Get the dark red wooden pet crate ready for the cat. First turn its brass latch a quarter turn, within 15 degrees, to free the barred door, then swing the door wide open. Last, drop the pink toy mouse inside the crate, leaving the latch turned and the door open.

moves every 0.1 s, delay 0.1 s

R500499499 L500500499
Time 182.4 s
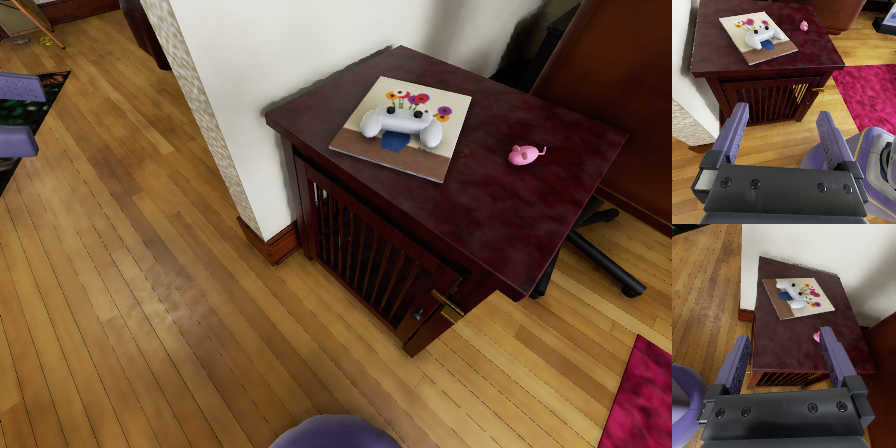C555 R571517276446533577566460563068e597555225 L449528295582537544549497413068e405551235

R500503499e499504505 L500503499
R500510500e499512510 L500509500e500509502
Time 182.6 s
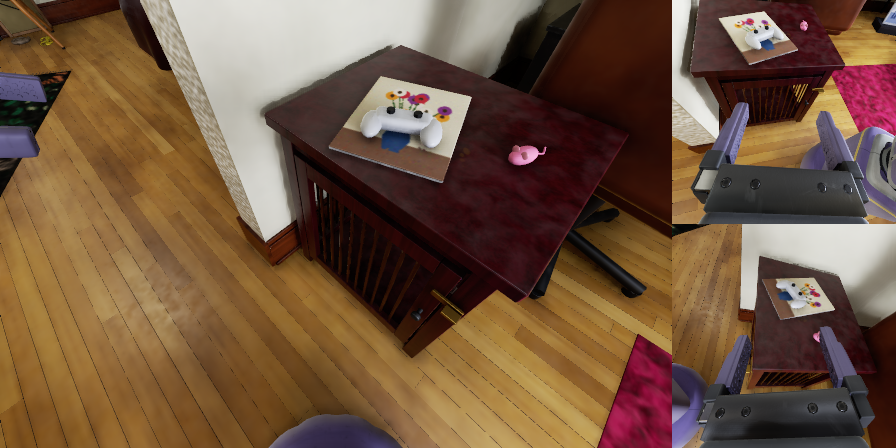C554 R571517276446533577566460563068e597556226 L449529295582537544549497413068e405552235

R500515500e499517513 L500515500e500515503
R500514499e500516513 L500514499e500516503
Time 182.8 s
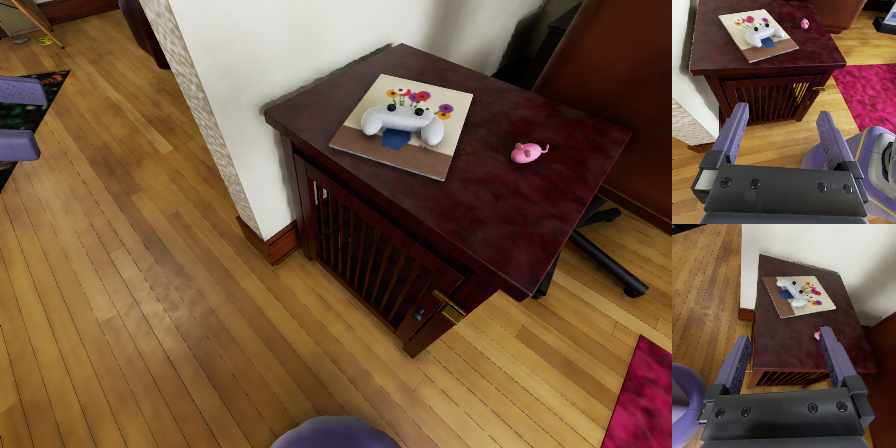C555 R571517275446533577566460563068e597556227 L449529294582537544549497413068e405552235

R500508498e500510510 L500508497e500510502
R499501498e500503506 L500501497
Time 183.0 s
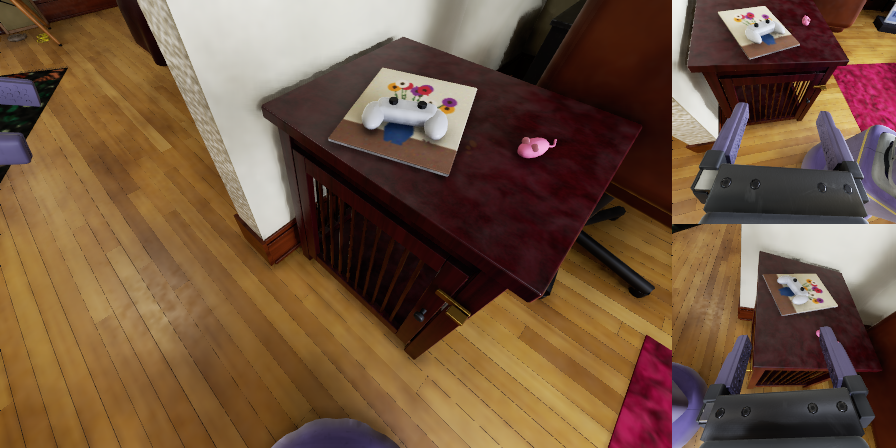C555 R571516274446533577566460563068e597556229 L449528293582537544549497413068e405552234

hold
hold
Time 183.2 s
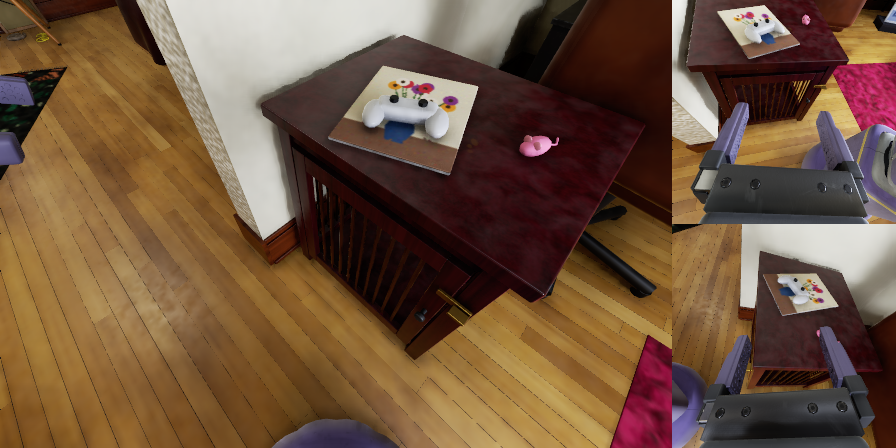C555 R570516273446533577566460563068e597555229 L449528293582537544549497413068e405551234

hold
hold
L508503499490504504468
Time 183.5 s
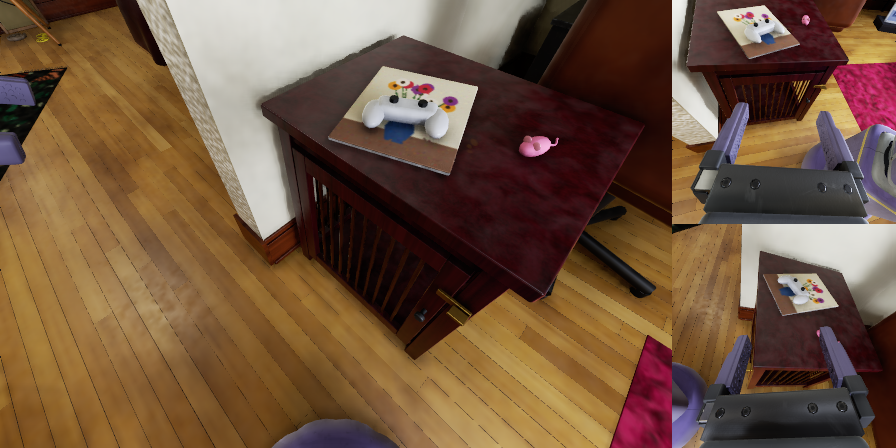C555 R570516274446533577566460563068e597556229 L449528293582537544549497413068e405551234

L517507498480508506500
L521516494477507501500
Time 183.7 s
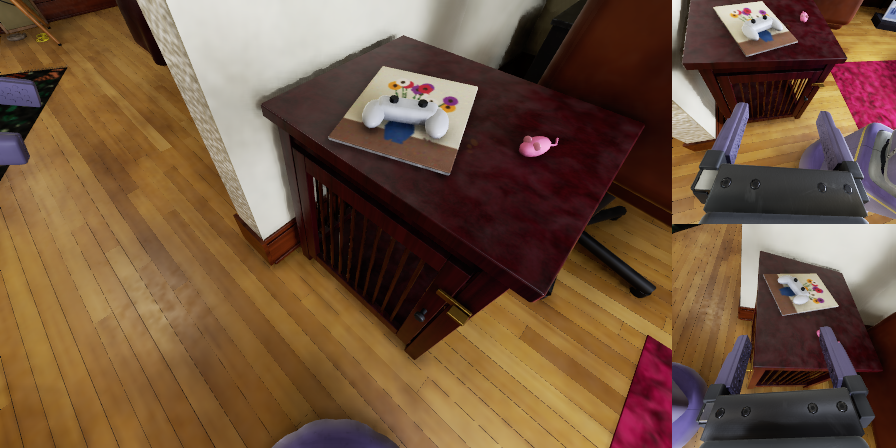C555 R570516274446533577566460563068e597556229 L451529293582544536545489411068e402541234

L523525490477505493500
L524530490480505484500
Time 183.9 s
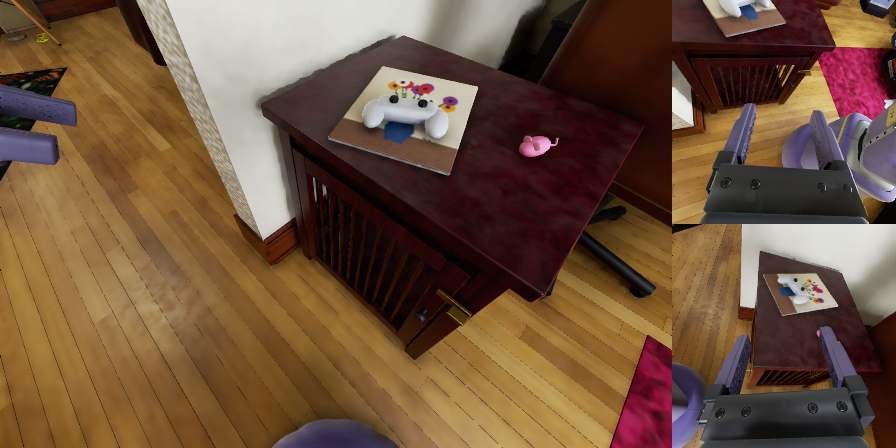C555 R570516274446533577566460563068e597556229 L456533292584549524541473413040e402539234

L523533492485504478500
L523534494488503476500
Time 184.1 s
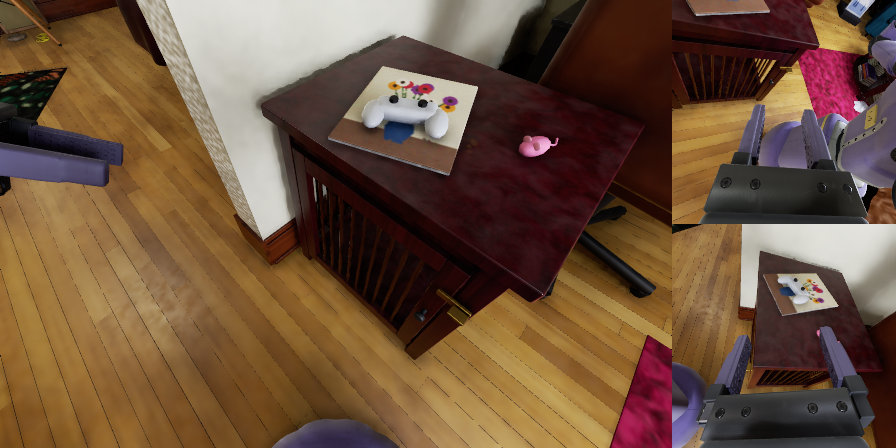C555 R570516274446533577566460563068e597556229 L462540290591539515532456416036e404548234

L523533496489503477500
L526534498489503477500
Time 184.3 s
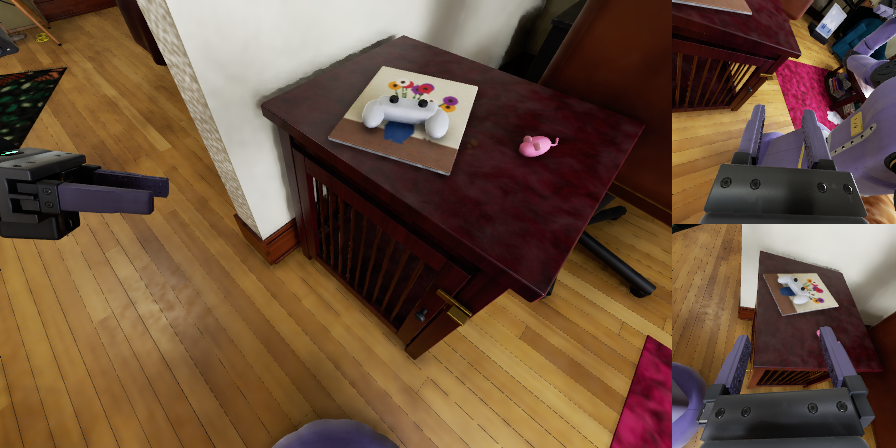C555 R570516274446533577566460563068e597555229 L467548289597522510521443420036e407558233

L528536500489501477500
L529536500489500479500
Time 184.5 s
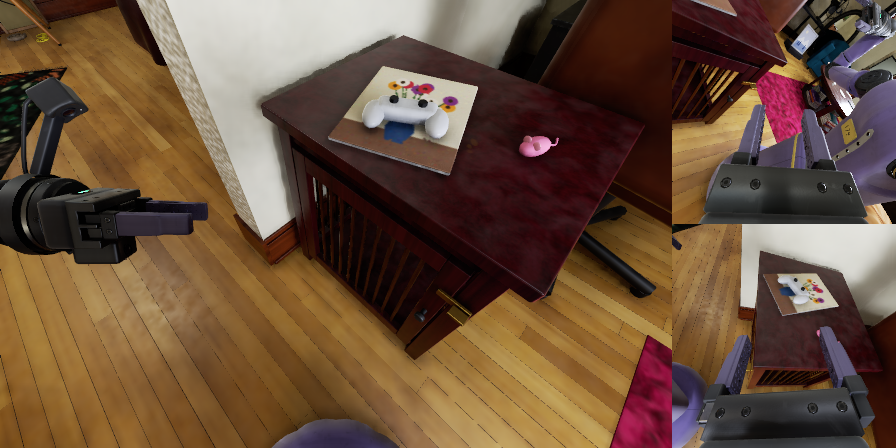C555 R570516274446533577566460563068e597555229 L473556289600505507508434425036e413568232

L530535500489499482500
L532535500488498485500
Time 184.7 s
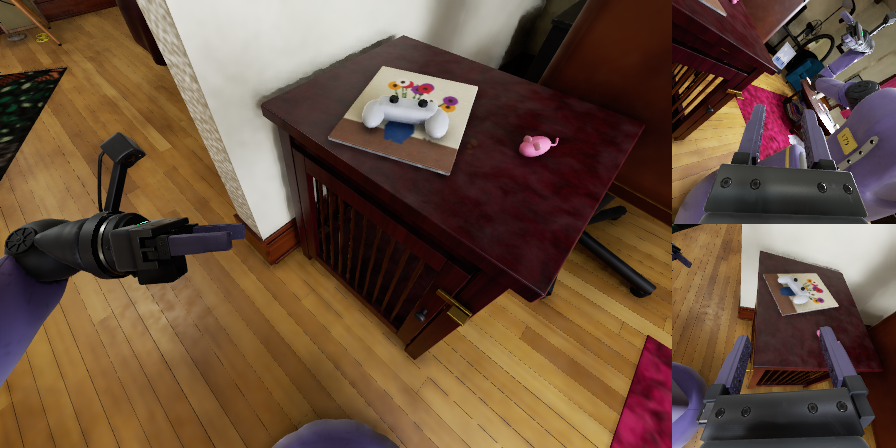C555 R570516274446533577566460563068e597555229 L480564289599490507497427432036e421576231

L533535500487497487500
L533535500486497489500
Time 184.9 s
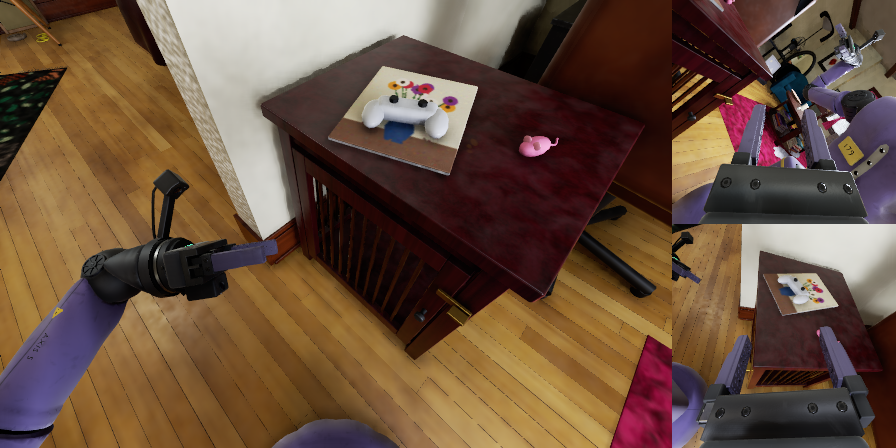C555 R570516274446533577566460563068e597555229 L487572289597479510490422439036e428582230

L534535500486496492500
L535535499486496495500
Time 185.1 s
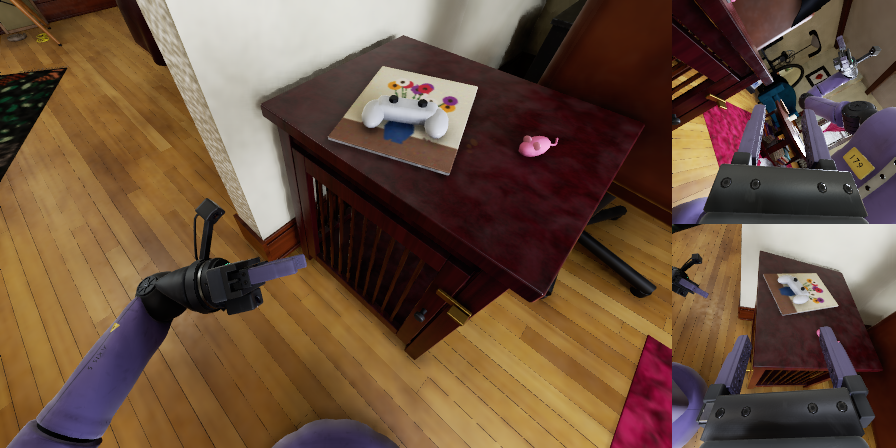C555 R570516274446533577566460563068e597555229 L495580290595472515484417447036e435586229

L535535498485497498500
L536535497485498501500
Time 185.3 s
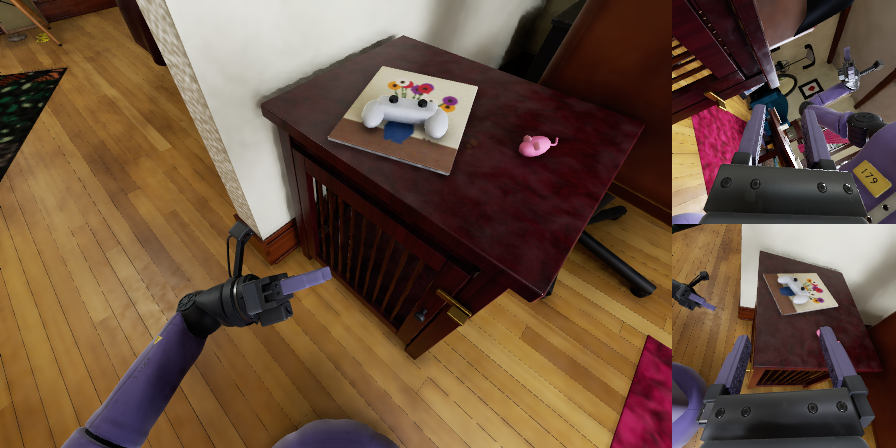C555 R570516274446533577566460563068e597555229 L503587289593471521482412456036e441588228

L537534497485498503500
L537533496485499504500
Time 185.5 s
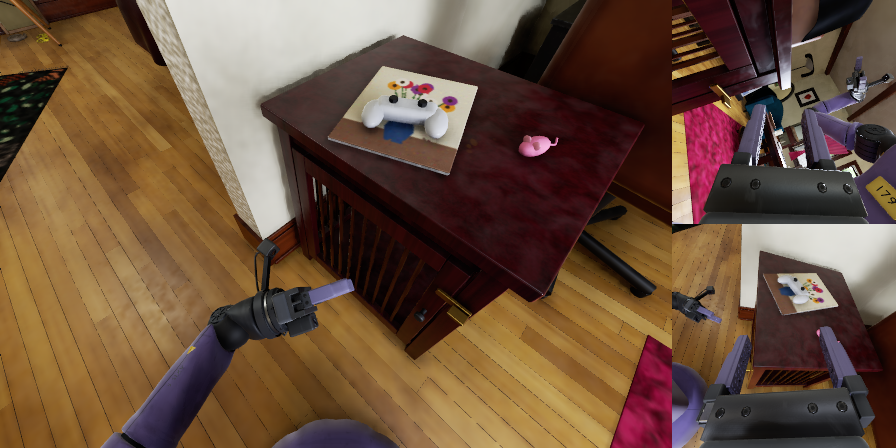C555 R570516274446533577566460563068e597555229 L511595289593474525483407467036e447590228

L538533495485501506500
L540533495486503508500
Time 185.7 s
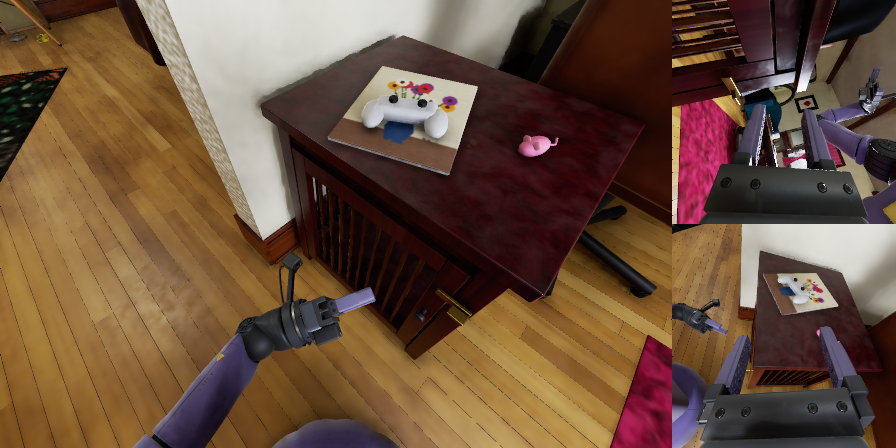C555 R570516274446533577566460563068e597555229 L520602288594479528485404477036e452591229

L540530495487505509500
L538525495489506509500
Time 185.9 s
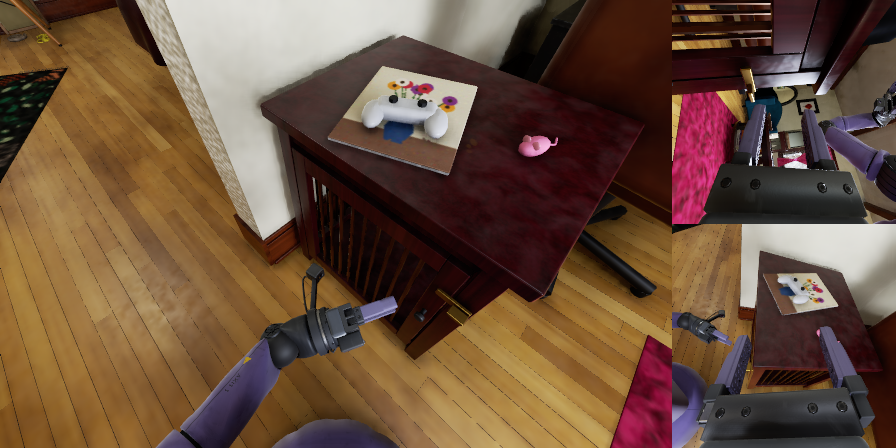C555 R570516274446533577566460563068e597555229 L529610286596487527490401488036e458591232

L534519496491505509500
L519511498495503506500
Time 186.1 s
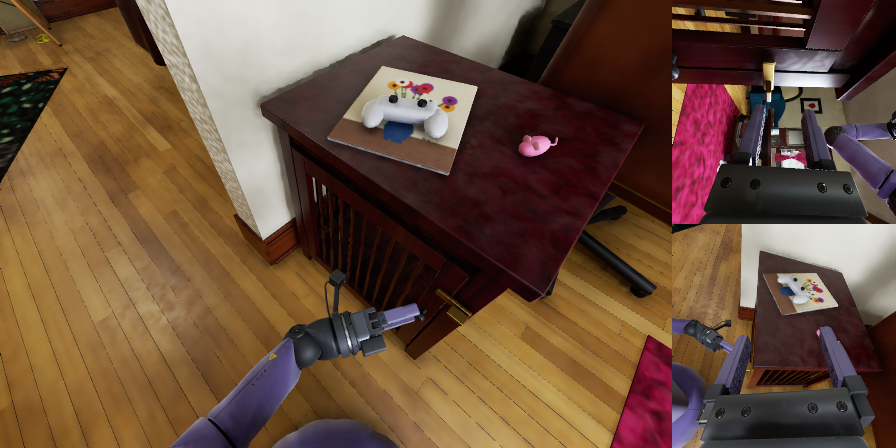C555 R570516274446533577566460563068e596555229 L538615285597495523496400496036e463591235

L504504500
hold
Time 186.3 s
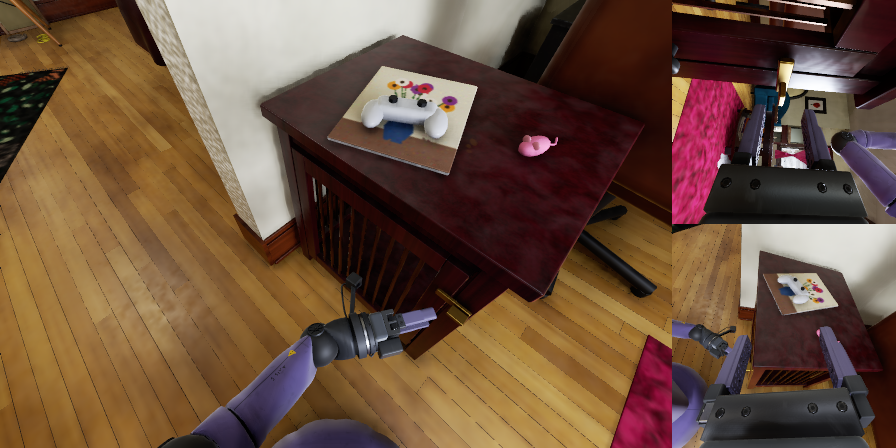C555 R570516274446533577566460563068e596555229 L541616285598498521499400499036e463590236

hold
hold
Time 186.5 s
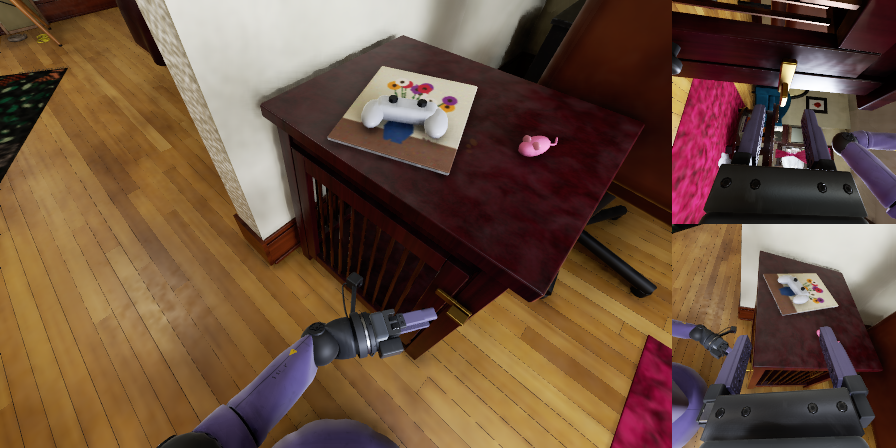C555 R570516274446533577566460563068e597555229 L541617285598499521499400499036e463590236

hold
hold
L498498500
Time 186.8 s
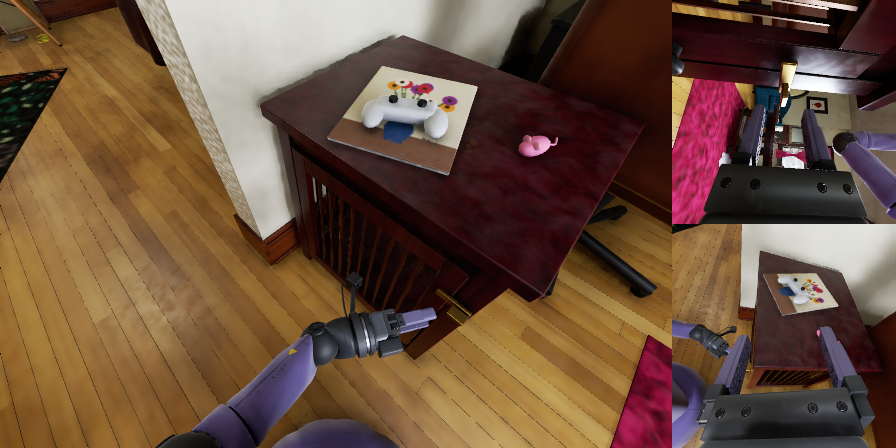C555 R570516274446533577566460563068e596555229 L541617285598499521499400499036e463590236

hold
hold
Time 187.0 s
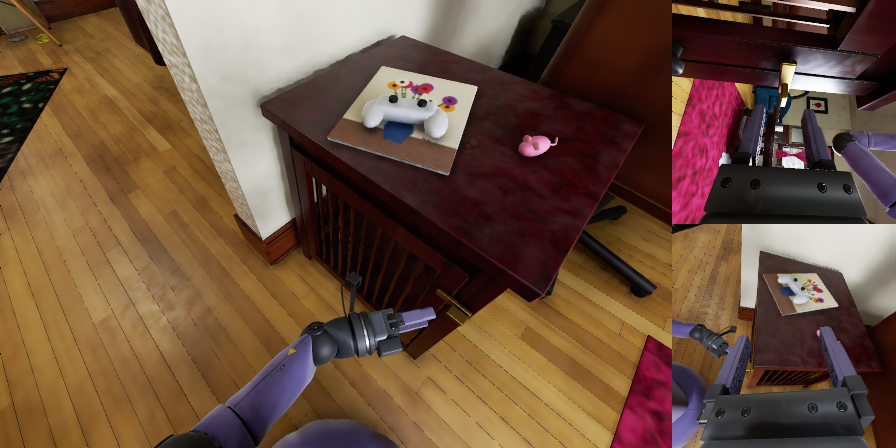C555 R570516274446533577566460563068e596555229 L541616285598499521499400499036e463590236

hold
L512499500499504501500
L524499501498508501490
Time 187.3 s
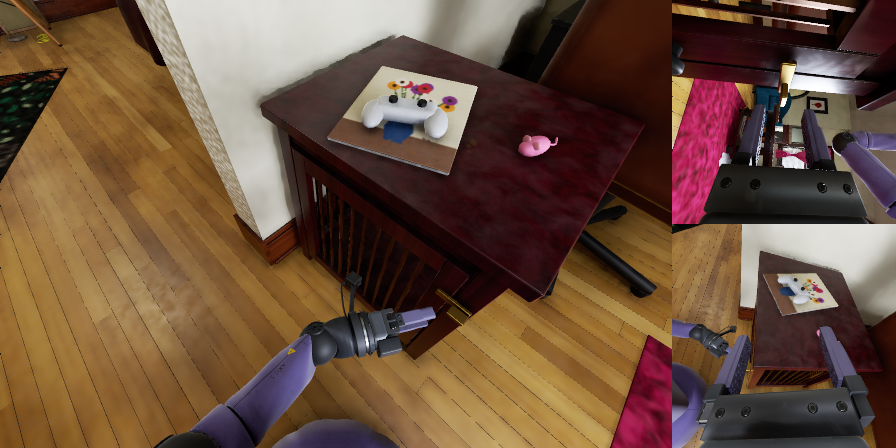C555 R570516274446533577566460563068e597555229 L542617285598499521500400499036e465590238

L524499501
L519498500
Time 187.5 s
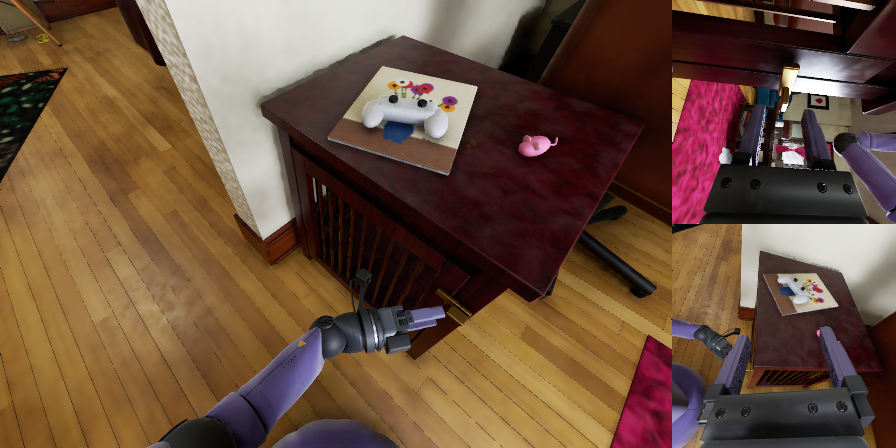C555 R570516274446533577566460563068e596555229 L548616286599500515500400501032e470588242

R499499498 L516498498500499500500
L512499498501498500500
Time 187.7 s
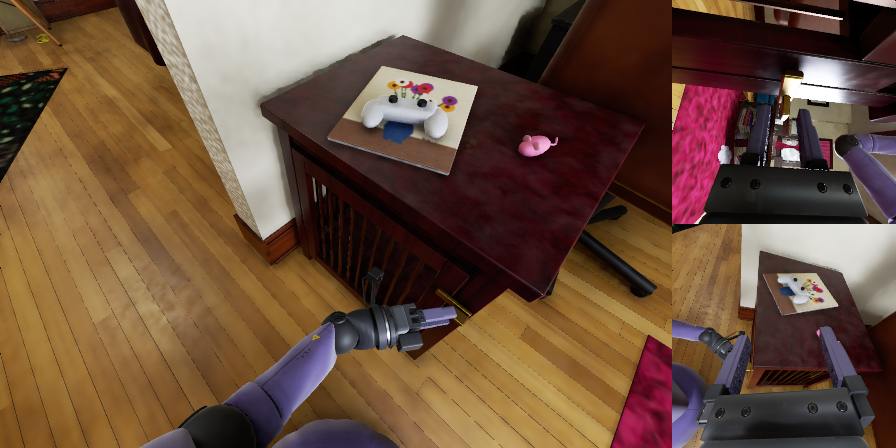C555 R570516273446533577566460563068e596555229 L552616286599500514500400501026e473588243

L506499499501498500500
hold
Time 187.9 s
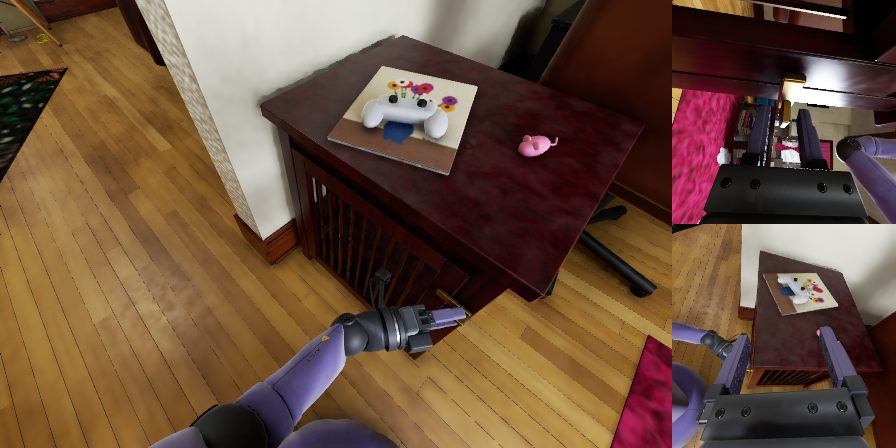C555 R570516273446533577566460563068e596555229 L554616285599500516500400500026e474587242

hold
L499499499500500500474
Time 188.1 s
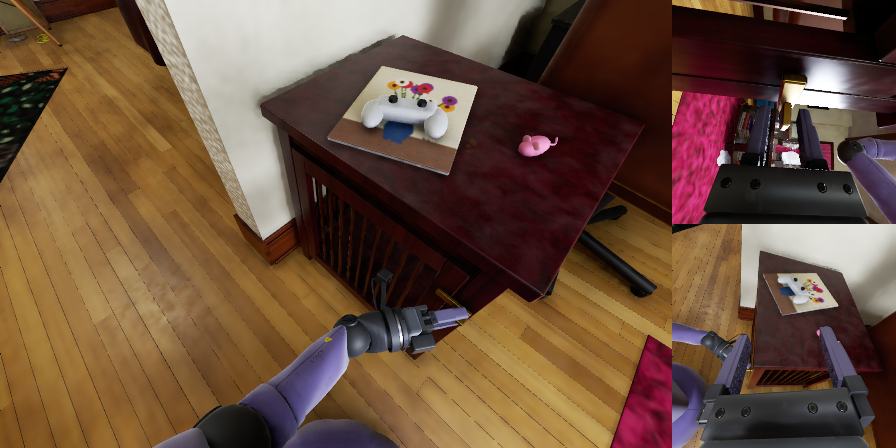C555 R570516273446533577566460563068e596555229 L554616285599500517500400500026e474587242

hold
hold
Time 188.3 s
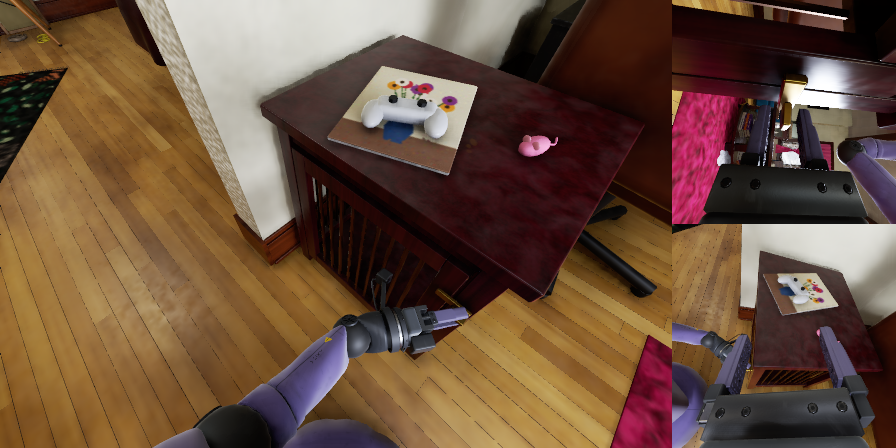C555 R570516273446533577566460563068e596555229 L554616285599500517500400500012e474587242

hold
hold
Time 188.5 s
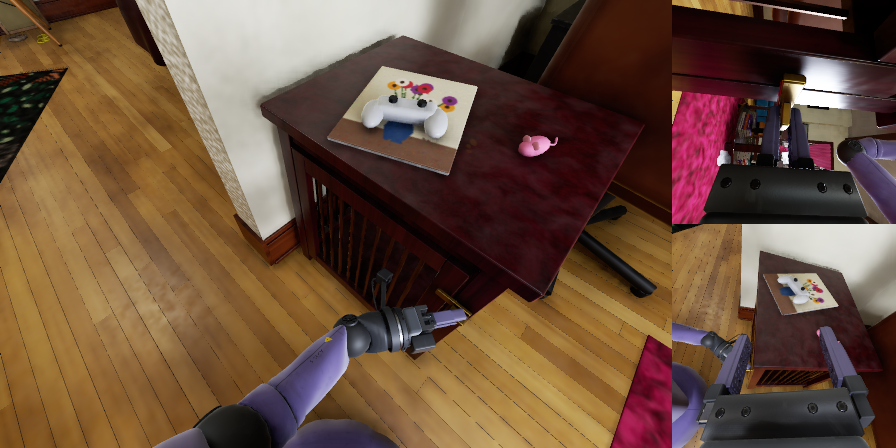C555 R570516273446533577566460563068e596556229 L554616285599500517500400500008e475587242

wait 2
Le498498507
Le494497512
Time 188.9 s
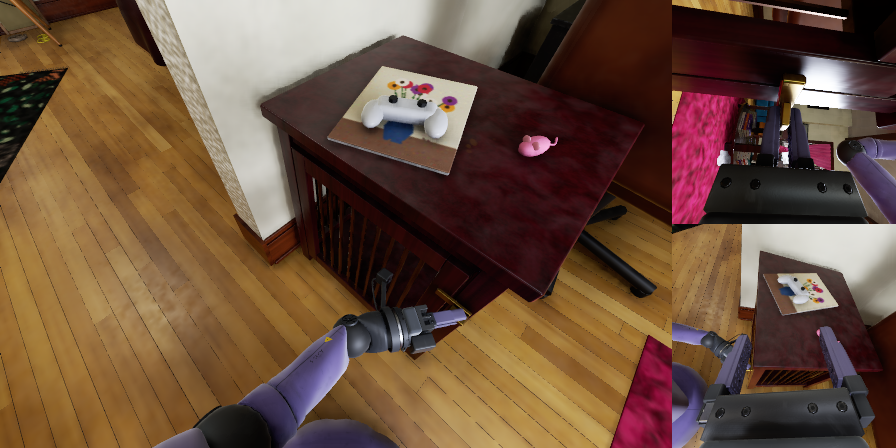C555 R570516274446533577566460563068e596556229 L554616285599500517500400500008e474587243

L499499499e493496514
Le494496514
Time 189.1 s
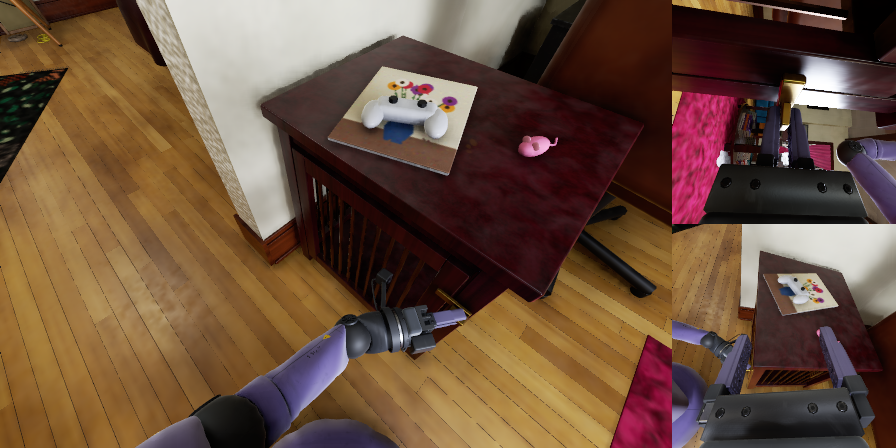C555 R570517274446533577566460563068e596556229 L555617286599500517500400500008e472587246

Le495495514
Le496495514
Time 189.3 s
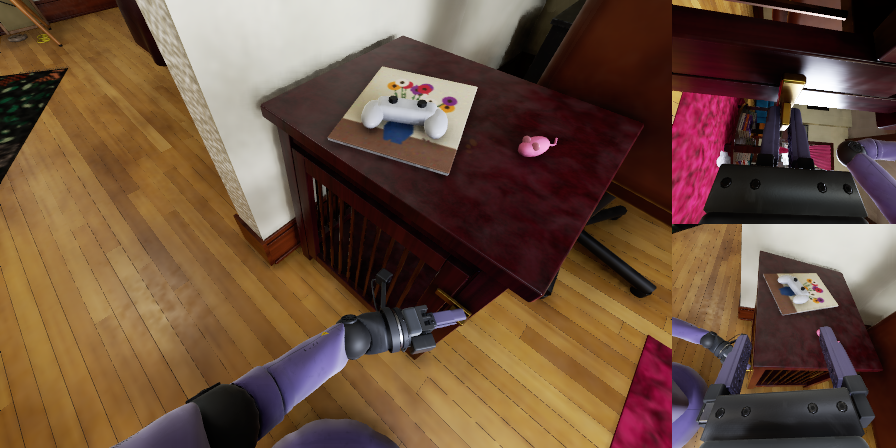C555 R570517274446533577566460563068e596556229 L554617285598500517500400500008e470586248

Le498494514
Le499494514
